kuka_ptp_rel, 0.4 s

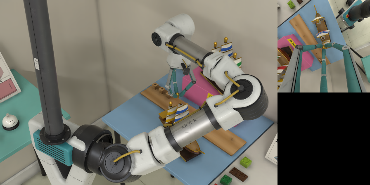R joints 136 45 -106 120 120 -88 -35, 491 -150 247, 1 1 -100, -28 96 0, 10, tips 0 -11 198, 9 5 199, -11 6 199. Torso joints 280. Base. Camera -501 -653 1230, 62 43 -66, 53 -84 -4

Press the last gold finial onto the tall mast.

PTP_REL {A1 1.00, A2 2.06, A3 -0.76, A4 2.21, A5 0.08, A6 0.03, A7 0.00}
GRIP(0.0)
